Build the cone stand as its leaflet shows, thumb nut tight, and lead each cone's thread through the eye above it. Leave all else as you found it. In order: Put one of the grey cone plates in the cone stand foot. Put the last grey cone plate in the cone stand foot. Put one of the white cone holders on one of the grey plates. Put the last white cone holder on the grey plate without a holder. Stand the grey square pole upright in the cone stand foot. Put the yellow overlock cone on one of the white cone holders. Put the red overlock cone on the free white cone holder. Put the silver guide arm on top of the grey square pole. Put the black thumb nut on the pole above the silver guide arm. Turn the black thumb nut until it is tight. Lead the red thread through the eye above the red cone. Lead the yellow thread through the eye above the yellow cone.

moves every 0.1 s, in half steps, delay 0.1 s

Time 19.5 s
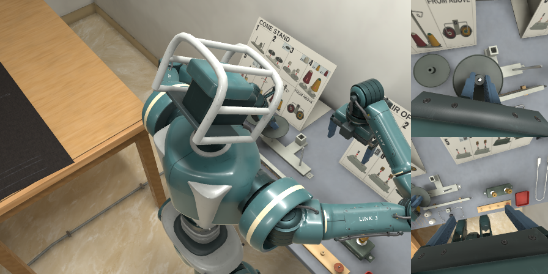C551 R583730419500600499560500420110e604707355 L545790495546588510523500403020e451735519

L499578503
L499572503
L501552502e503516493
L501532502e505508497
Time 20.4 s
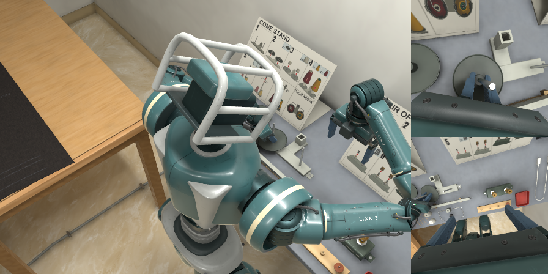C551 R583730419500600499560500420110e604707355 L544809495546588510522500403020e452743516

hold
hold
hold
hold
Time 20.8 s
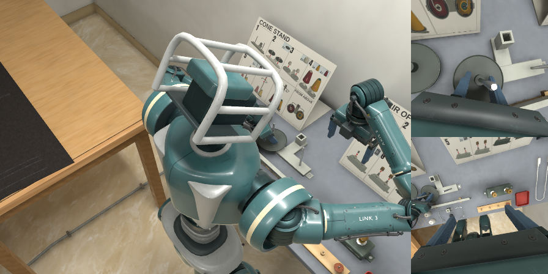C551 R583730419500600499560500420110e604707355 L544809495546588511523500403039e452743516

hold
L496486498
L491462496
L485434498
L479412496
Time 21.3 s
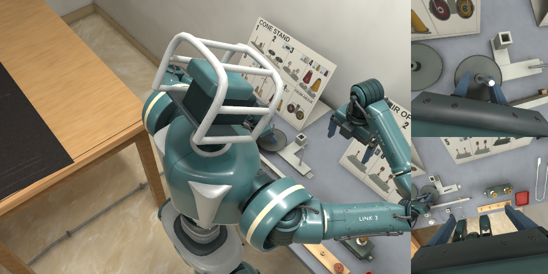C551 R583730419500600499560500420110e604707355 L543805495545588511523500403039e451741517

L478400502500508500506
L478400513501518502500
L481414535501536506500
L486432559501554506500
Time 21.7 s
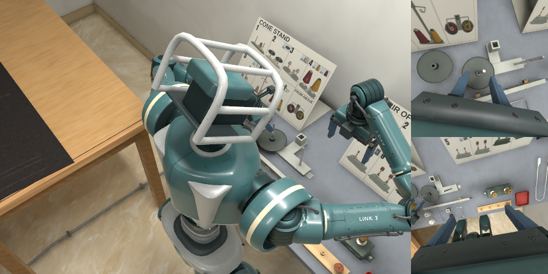C551 R583730419500600499560500420110e604707355 L539786495546588509518500402045e445732520

L490462581499566503500
L491500591499568498500
L492528593500566496500
L491542591500564496500
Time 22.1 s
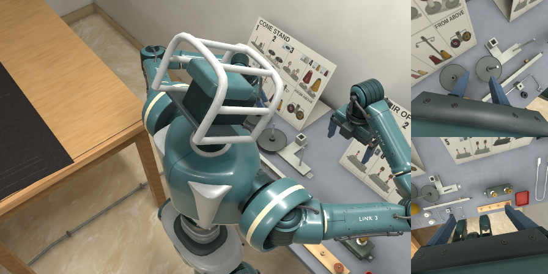C551 R583730419500600499560500420110e604707355 L536777508543590492481500402045e438723521

L491554582500558496500
L492566570500548496500
L494568548500534496500
L497560523
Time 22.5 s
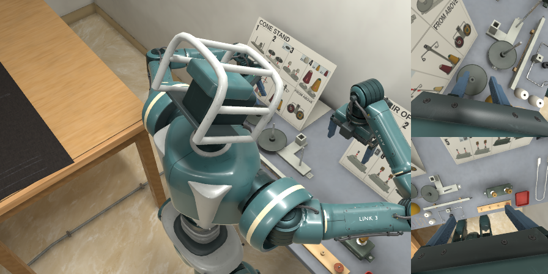C551 R583730419500600499560500420110e604707355 L534788528536589471438499422045e444728521

L499544505e513512499
L500520500503500501500e505500501
hold
hold
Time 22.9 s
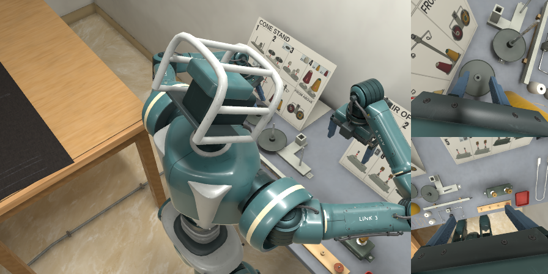C551 R583730419500600499560500420110e604707355 L533798531535588468432500426045e448731521

hold
L502526499
L504550495
L503560493
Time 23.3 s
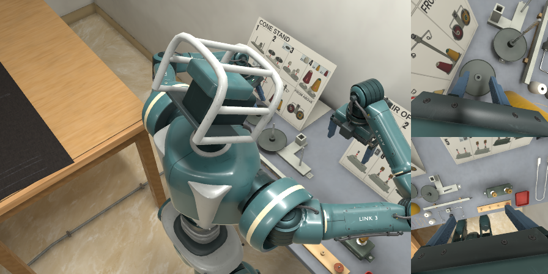C551 R583730419500600499560500420110e604707355 L533799531535588469432500426045e448731521

L501554495
L501542497
L502528499
L501514502
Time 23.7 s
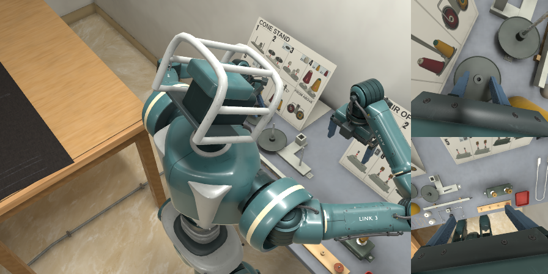C551 R583730419500600499560500420110e604707355 L534810530534588468432500426045e451736519

hold
hold
L499500498500500500467
hold
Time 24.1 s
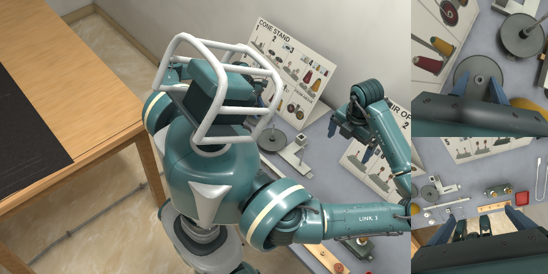C551 R583730419500600499560500420110e604707355 L534812530535588469432500426045e451737519

L500500500
hold
hold
hold
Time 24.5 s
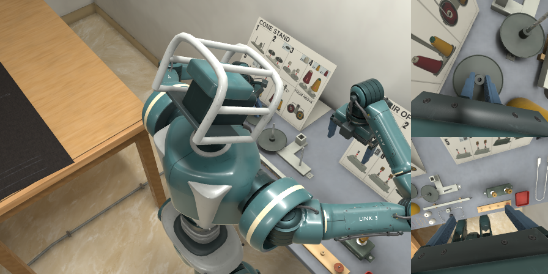C551 R583730419500600499560500420110e604707355 L534812530534588469432500426021e451737519

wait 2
L500474500
L500446500
L502422499
L504412491
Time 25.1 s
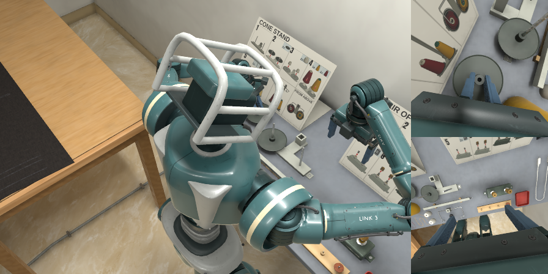C551 R583730419500600499560500420110e604707355 L534807530535588469432500426020e450735520

L513414471498494501500
L523424449498490501500
L534444428500486500500
L542462417500484500500
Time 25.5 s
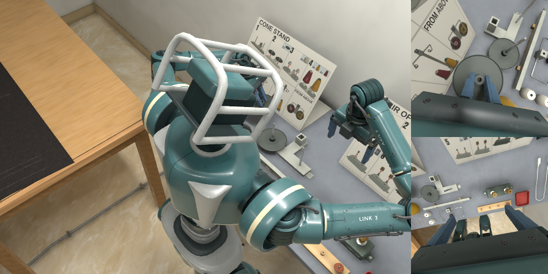C551 R583730419500600499560500420110e604707355 L536792526535588470435500424020e446728521

L545472408498482501500
L545472408497482499500
L545472408497482499500
L544474409498482501500e548502502
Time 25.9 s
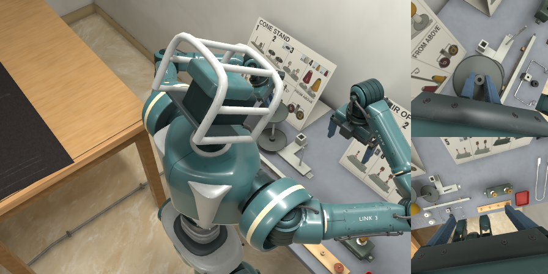C551 R583730419500600499560500420110e604707355 L546783506539588475446500416020e450728522

L544474406500482500500
L544474409500482500500
L541480413498484501500
L540488418498484501500
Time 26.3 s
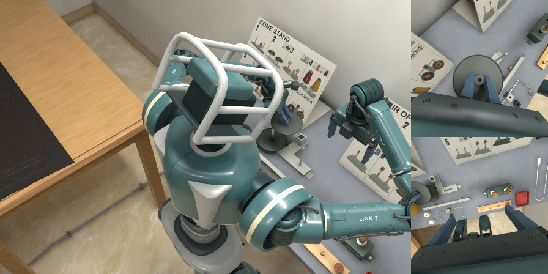C551 R583730419500600499560500420110e604707355 L556777486543588480457501410020e462730521

L537500425500484500500
L534510431500486500500
L528512441498490501500
L520512456500492500500
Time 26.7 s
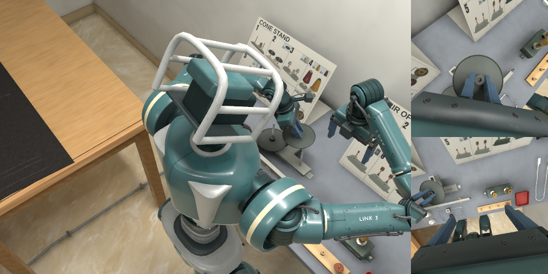C551 R583730419500600499560500420110e604707355 L564777470544588485468500405020e477734518

L511508475499494498500
hold
L500498500500500500500
hold
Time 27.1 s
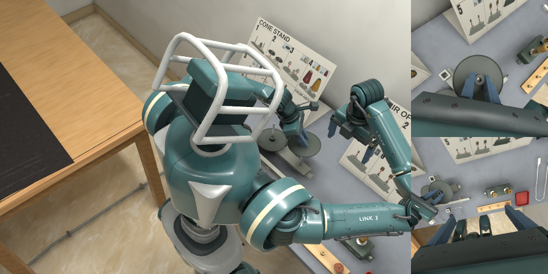C551 R583730419500600499560500420110e604707355 L567778464545588487472500404020e482736515

hold
L501506502
L502510503
L502510503
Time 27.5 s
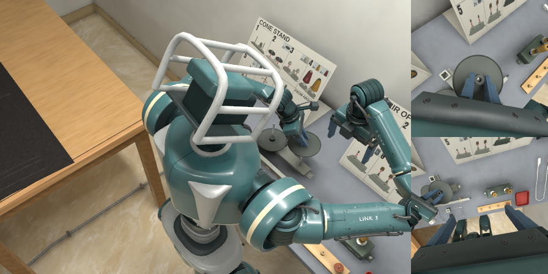C551 R583730419500600499560500420110e604707355 L567778464545588487471500404020e482736515

L501508502
L500508500
L500510500
L500510500
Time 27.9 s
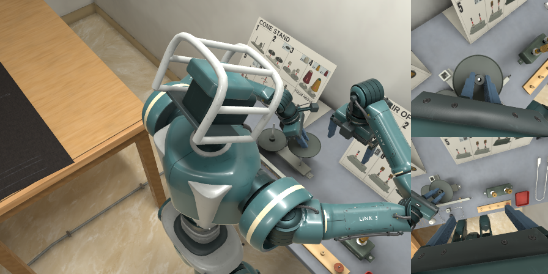C551 R583730419500600499560500420110e604707355 L567781465545588487472500404020e482737515

L499508498
L499506498
hold
hold
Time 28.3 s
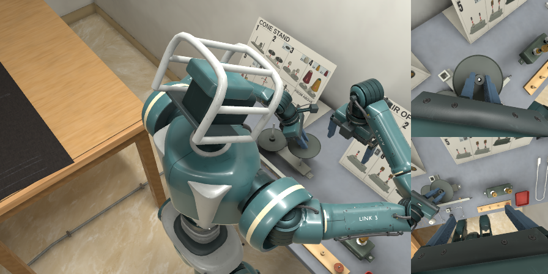C551 R583730419500600499560500420110e604707355 L567782465546588487472500404020e481738515

L500498500
L500490500
L500488500
hold
L500498500
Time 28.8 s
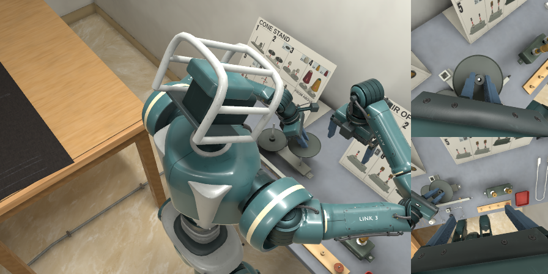C551 R583730419500600499560500420110e604707355 L567780465545588487471500404020e482737515

hold
L498500501
L482496506
L462492511
L446494518
L440498520
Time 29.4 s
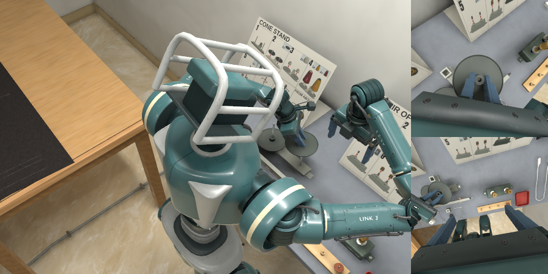C551 R583730419500600499560500420110e604707355 L564779466545588487471500404020e478736516

L445500517e445484517
L454502513
L473502509
hold
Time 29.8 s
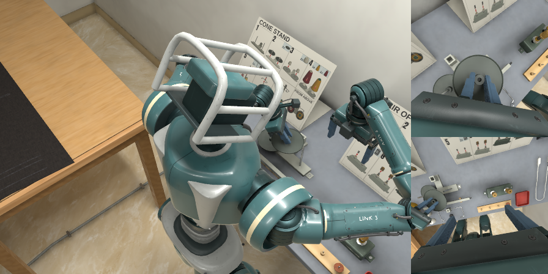C551 R583730419500600499560500420110e604707355 L552779469545588487471500404020e467734520

hold
hold
L518498494
L535498489
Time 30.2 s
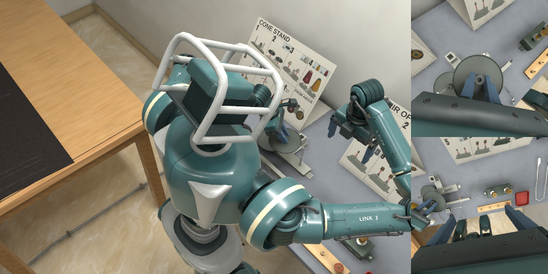C551 R583730419500600499560500420110e604707355 L551779470545588487471500404020e465734520

L546500484
L546502484
L546500484
L546498484
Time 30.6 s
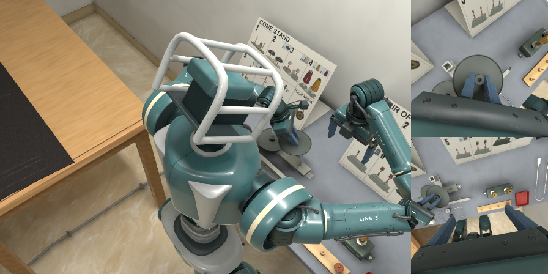C551 R583730419500600499560500420110e604707355 L561779467545588487471500404020e474735518

L546498484
L547500486
L547500486
L546500484
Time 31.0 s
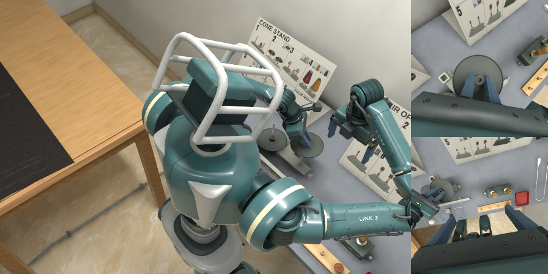C551 R583730419500600499560500420110e604707355 L571779463545588487471500404020e484737514

L546500484
L545502485
L538504486
L531506489
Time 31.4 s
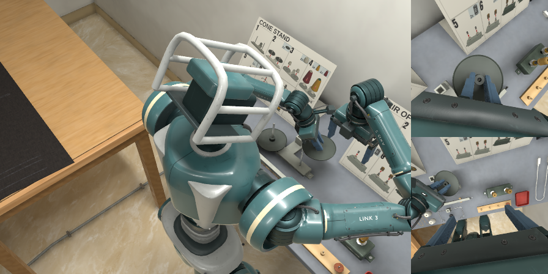C551 R583730419500600499560500420110e604707355 L580780460545588487471500404020e493737510

L518506494
L506506499
L501508502
L498510501
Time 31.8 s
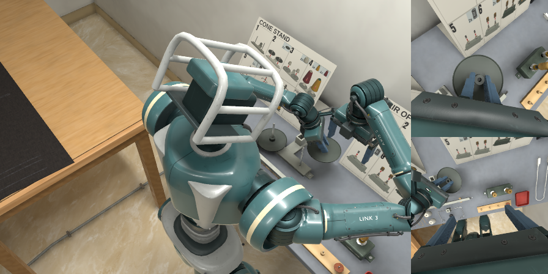C551 R583730419500600499560500420110e604707355 L584781459545588487471500404020e497738507

L498510501
L500510500
L500506500
hold
